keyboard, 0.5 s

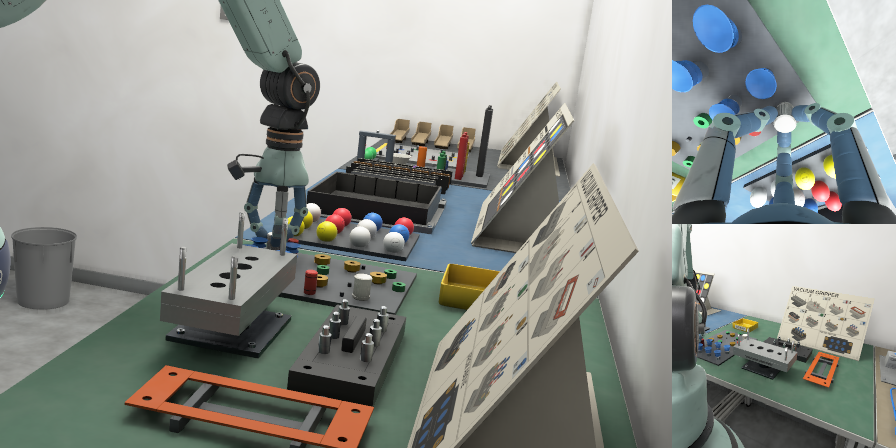R -64 361 1325, -1 100 0, -16 0 99, 20, tips 0 -17 146, 16 10 146, -16 10 146. Base. Camera 401, 3 24 97, 99 -10 0

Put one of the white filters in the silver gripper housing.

> a1 r32 s10 q1 x16 thumb 0 2 -1 index -2 -2 -2 middle 2 -1 -1
